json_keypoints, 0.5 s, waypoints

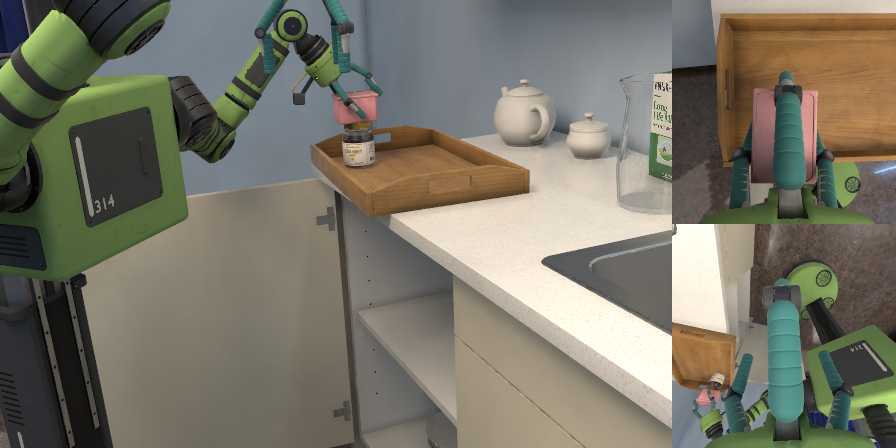R 408 65 678, 0 0 -100, 0 -100 0, 102. L 184 689 527, 50 38 -78, 83 -46 31, 67. Camera 828 -730 775, -44 84 -31, 90 44 -8
{"right": {"points": [407.7, 65.2, 797.6, 408.0, 126.3, 677.6, 407.9, 4.4, 677.5]}, "left": {"points": [123.5, 643.0, 619.9, 219.9, 669.1, 540.3, 147.3, 708.8, 513.0]}}

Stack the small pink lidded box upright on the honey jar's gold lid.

{"right": {"points": [408.1, 66.1, 797.5, 408.3, 127.1, 677.5, 408.2, 5.1, 677.6]}, "left": {"points": [124.0, 643.8, 620.0, 230.7, 664.0, 544.1, 137.0, 715.1, 509.1]}}
